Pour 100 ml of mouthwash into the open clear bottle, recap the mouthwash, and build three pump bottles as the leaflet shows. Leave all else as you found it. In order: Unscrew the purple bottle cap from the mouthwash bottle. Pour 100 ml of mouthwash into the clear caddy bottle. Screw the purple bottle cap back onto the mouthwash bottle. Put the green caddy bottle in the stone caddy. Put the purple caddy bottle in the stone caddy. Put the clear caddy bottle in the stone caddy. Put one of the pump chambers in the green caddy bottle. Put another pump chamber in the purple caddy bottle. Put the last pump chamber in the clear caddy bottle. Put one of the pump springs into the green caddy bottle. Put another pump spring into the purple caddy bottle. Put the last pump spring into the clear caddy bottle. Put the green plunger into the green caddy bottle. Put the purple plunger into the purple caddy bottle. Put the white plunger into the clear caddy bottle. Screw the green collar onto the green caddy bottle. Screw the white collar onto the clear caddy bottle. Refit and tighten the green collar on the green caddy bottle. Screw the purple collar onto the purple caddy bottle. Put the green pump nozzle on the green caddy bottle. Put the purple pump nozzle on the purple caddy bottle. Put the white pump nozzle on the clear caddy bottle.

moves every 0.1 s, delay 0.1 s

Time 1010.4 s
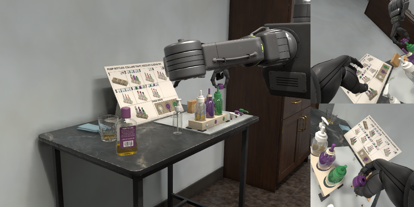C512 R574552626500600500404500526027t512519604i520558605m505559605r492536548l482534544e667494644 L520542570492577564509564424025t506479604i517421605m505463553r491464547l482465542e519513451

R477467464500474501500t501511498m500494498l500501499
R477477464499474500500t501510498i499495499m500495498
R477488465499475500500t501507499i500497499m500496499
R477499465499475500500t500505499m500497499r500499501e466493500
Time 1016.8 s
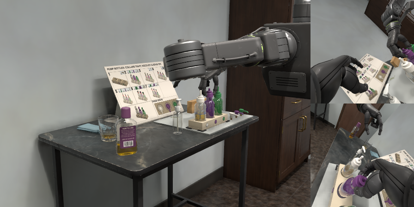C512 R559560602500600497405499468028t512518604i520558605m505559605r492535552l482533547e645496645 L520542570492577564509564424025t506479604i517421605m505463553r491464547l482465542e519513451

Rt501513498i499494499m500494498
Rt501512498r500500498l501501498
Rt501509498i499495499m500495499r500500498l501501498
Rt500507499i500496499m500496499
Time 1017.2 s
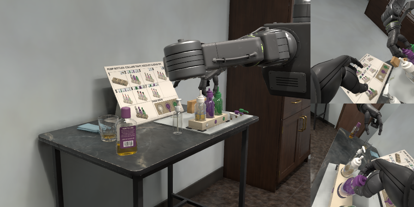C512 R559560602500600497405499468027t513519604i520558605m505559605r492535550l482534545e645496645 L520542570492577564509564424025t506479604i517421605m505463553r491464547l482465542e519513451

Rt500505499i500497499m500497499r500501499l500501499
Rt500505499
Rt500504500i499498500m500498500r500500501l500500501
Rt500503500i499499500r500499502l500499502
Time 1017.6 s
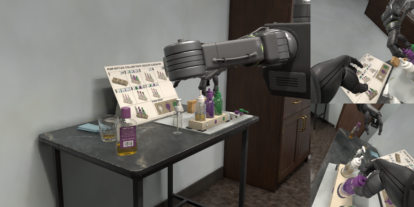C512 R559560602500600497405499468028t512518605i520558605m505559605r492535549l482535544e645496645 L520542570492577564509564424025t506479604i517421605m505463553r491464547l482465542e519513451

Rr500499503l500499503
Rm500499499
Rt500503499
Ri500499500r500500501l500500501
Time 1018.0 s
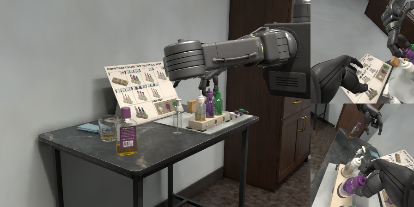C512 R559560602500600497405499468029t512517605i520558605m505559605r492534552l482534547e645496645 L520542570492577564509564424025t506479604i517421605m505463553r491464547l482465542e519513451

Rr500500501
Rt500505500i500498500m500498500
Rt500509498i500495499m500495499
Rt501511498i499494499m500494499r500500498l500500498
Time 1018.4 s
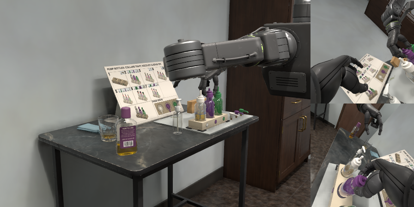C512 R559560602500600497405499468028t512518605i520558606m505559605r492534553l482534547e645496645 L520542570492577564509564424025t506479604i517421605m505463553r491464547l482465542e519513451

Rt501509498m500495499
Rt500507499i499496499m500496499
Rt500505499i500497499m500497499r499501498
Rt500504499r499501499
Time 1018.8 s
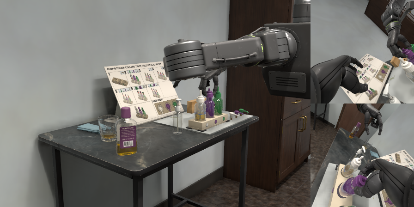C512 R559560602500600497405499468028t512518604i520558606m505559605r492534550l482534546e645496645 L520542570492577564509564424025t506479604i517421605m505463553r491464547l482465542e519513451

Ri500498499r500500501l501500501
Rt500504500m501498500
Ri499499500r500499502
Rt501508499i499497500m500497499r500500501l500500501
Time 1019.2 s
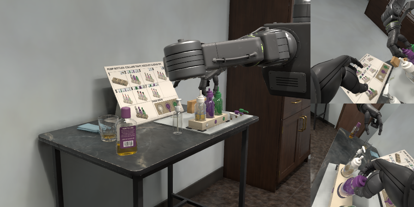C512 R559560602500600497405499468028t512517605i520558605m506559606r492534551l482534546e645496645 L520542570492577564509564424025t506479604i517421605m505463553r491464547l482465542e519513451

Rt501507499
Rt501505499i500497500r500500499
hold
Rt500504499i500498499m500498499r499500500
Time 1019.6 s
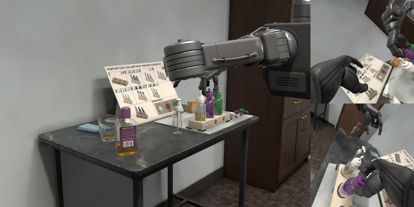C512 R559560602500600497405499468028t512518605i520558606m505558605r492534551l482534547e645496645 L520542570492577564509564424025t506479604i517421605m505463553r491464547l482465542e519513451

Rr500500501
Rt500503500
Rr500500502l500500501
Rt501507499m500497500r500500501
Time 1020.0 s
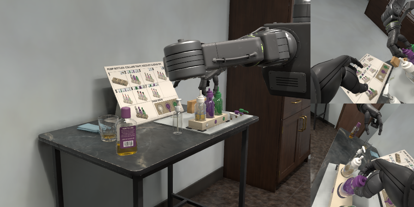C512 R559560602500600497405499468029t512517605i520557605m505558605r492534552l482534547e645496645 L520542570492577564509564424025t506479604i517421605m505463553r491464547l482465542e519513451

Ri499498500r500500499l500500499
R502499500t501506499m500498500
R503499502499500502500t500504499
R505499504498500504500l501500500
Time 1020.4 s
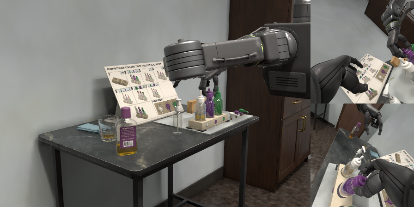C512 R559560602499600497405499468028t512518605i520558606m505559606r492534551l482534547e645496645 L520542570492577564509564424025t506479604i517421605m505463553r491464547l482465542e519513451

R505499506497500504500r500500501
R502499507496500502500t500503500i500498500l500500501
R498499505497500498500r500500502e496496499
R493500502498500495500m500498499
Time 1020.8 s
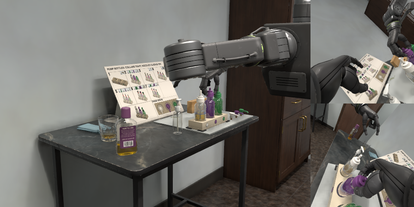C512 R560560604497600493405495468029t512517605i520558606m505559606r492534552l482534547e648497646 L520542570492577564509564424025t506479604i517421605m505463553r491464547l482465542e519513451

R491500497501500494500l500500501
R491499494504500495500
R495499490506500497500
R499499489507500499500
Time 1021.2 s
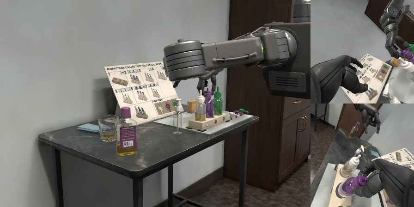C512 R557560603503600496405502468029t512517605i520558606m505558605r492534553l482534548e642494644 L520542570492577564509564424025t506479604i517421605m505463553r491464547l482465542e519513451

R503499489507500501500
R507499490506500503500
R510499493504500506500
R512500497501500507500r500500501
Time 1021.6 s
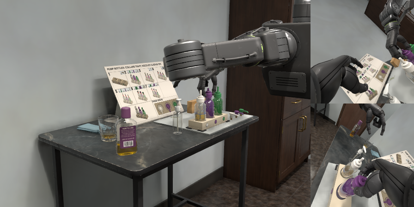C512 R558560600501600503405501468029t512517605i520558606m505558605r492534553l482534548e641493644 L520542570492577564509564424025t506479604i517421605m505463553r491464547l482465542e519513451

R512500501498500507500m500499500
R511500505496500506500
R508500509494500504500
R504500510494499501500
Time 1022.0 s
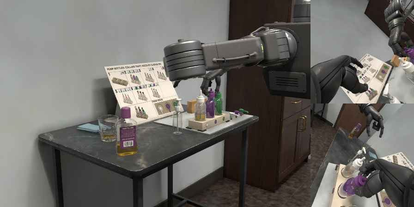C512 R561560601494600500405494468029t512517605i520558606m505559606r492534554l482534548e648496645 L520542570492577564509564424025t506479604i517421605m505463553r491464547l482465542e519513451

R499500511493499498500
R495499509494500496500e496493499
R492499505497500495500
R492499500500500495500
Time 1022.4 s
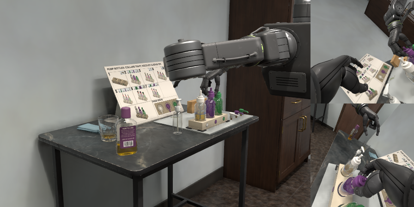C512 R560560604497600493405495468029t512517605i520558606m505559606r492534554l482534548e648495645 L520542570492577564509564424025t506479604i517421605m505463553r491464547l482465542e519513451

R494500496502500496500
R497499495503500498500
R499499495503500500500
R501500495503500501500
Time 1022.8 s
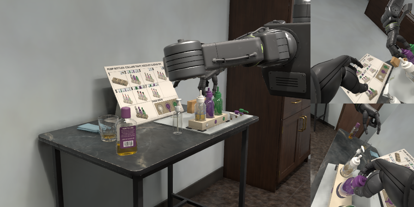C512 R558560603500600496405499468029t512517605i520558606m505559606r492534554l482534548e644493644 L520542570492577564509564424025t506479604i517421605m505463553r491464547l482465542e519513451

R503500496
R503500497502500501500
hold
R502500499
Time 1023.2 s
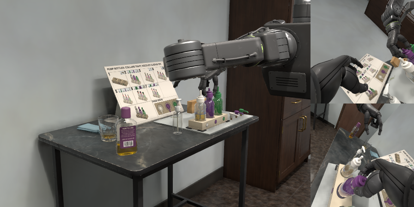C512 R559560602499600498405498468029t512517605i520558606m505559606r492534554l482534548e644493644 L520542570492577564509564424025t506479604i517421605m505463553r491464547l482465542e519513451

R502500499500500501500
hold
hold
hold
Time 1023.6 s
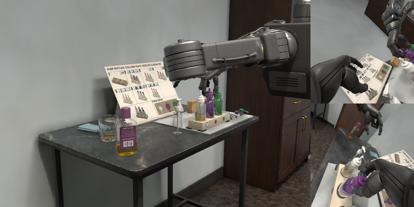C512 R559560602498600498405498468029t512517605i520558606m505559606r492534554l482534548e644493644 L520542570492577564509564424025t506479604i517421605m505463553r491464547l482465542e519513451

R501499500
hold
hold
hold
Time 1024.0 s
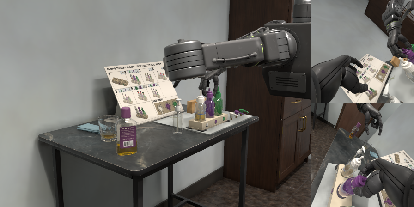C512 R559560602498600498405498468029t512517605i520558606m505559606r492534554l482534548e644493644 L520542570492577564509564424025t506479604i517421605m505463553r491464547l482465542e519513451

hold
hold
hold
hold
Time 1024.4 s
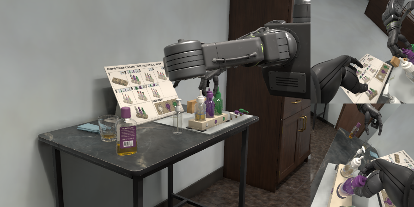C512 R559560602498600498405498468029t512517605i520558606m505559606r492534554l482534548e644493644 L520542570492577564509564424025t506479604i517421605m505463553r491464547l482465542e519513451

hold
hold
hold
hold
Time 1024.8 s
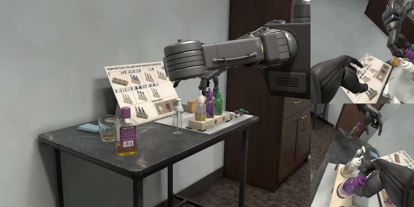C512 R559560602498600498405498468029t512517605i520558606m505559606r492534554l482534548e644493644 L520542570492577564509564424025t506479604i517421605m505463553r491464547l482465542e519513451

hold
hold
hold
hold
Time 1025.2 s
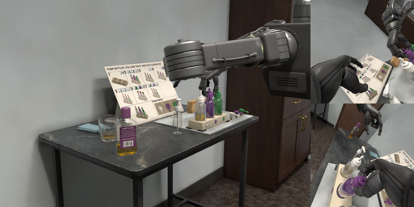C512 R559560602498600498405498468029t512517605i520558606m505559606r492534554l482534548e644493644 L520542570492577564509564424025t506479604i517421605m505463553r491464547l482465542e519513451

hold
hold
hold
hold
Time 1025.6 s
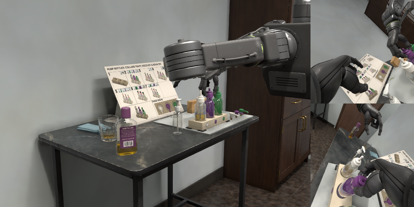C512 R559560602498600498405498468029t512517605i520558606m505559606r492534554l482534548e644493644 L520542570492577564509564424025t506479604i517421605m505463553r491464547l482465542e519513451

hold
hold
hold
hold
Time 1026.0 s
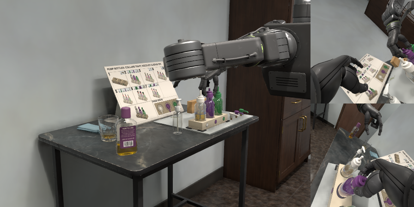C512 R559560602498600498405498468029t512517605i520558606m505559606r492534554l482534548e644493644 L520542570492577564509564424025t506479604i517421605m505463553r491464547l482465542e519513451

hold
hold
hold
hold
